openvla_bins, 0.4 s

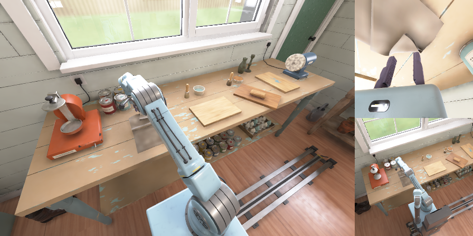R -260 -54 862, 6 75 66, -93 -20 30, 39. Base. Camera 1526, 0 -71 -70

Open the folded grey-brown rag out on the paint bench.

132 135 123 128 86 90 138 128 128 128
